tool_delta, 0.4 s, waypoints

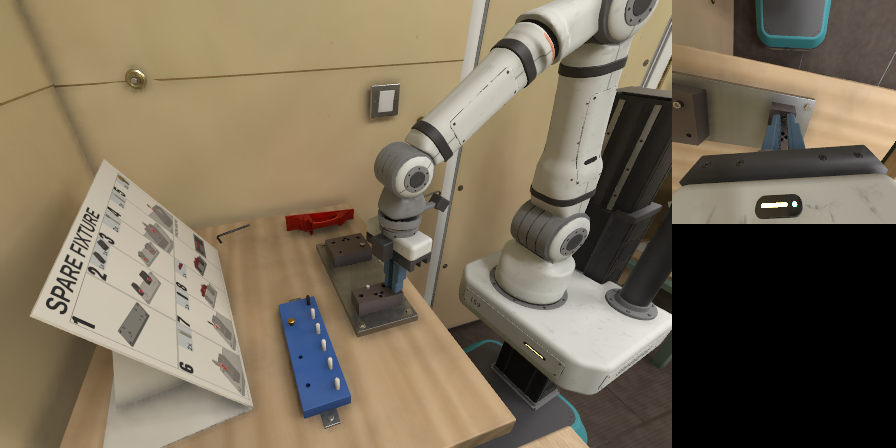R 98 413 455, 1 100 0, 56 0 -83, 8. Camera 473, -1 53 85, 100 2 0

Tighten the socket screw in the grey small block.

R500500500500500500512
